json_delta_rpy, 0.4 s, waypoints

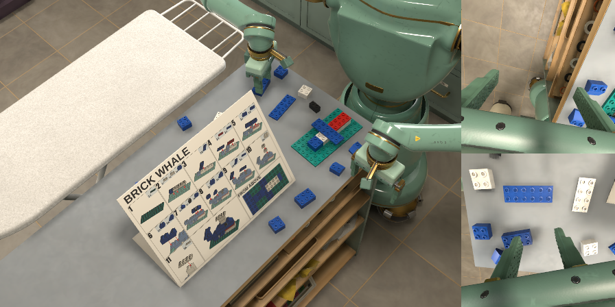R 419 -240 943, 0 1 -100, 99 14 0, 48. L 553 165 914, -1 0 -100, -20 -98 0, 110. Base. Camera 1298 337 2179, -42 -36 -83, -54 84 -8

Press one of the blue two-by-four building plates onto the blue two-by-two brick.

{"right": {"position": {"x": 82.0, "y": -58.6, "z": -13.5}, "rotation": {"roll": -0.2, "pitch": -0.1, "yaw": -30.2}}, "left": {"position": {"x": 0.1, "y": 0.0, "z": 0.0}}, "base": {"forward": 0.0, "left": -0.1, "turn_left": 0.0}}
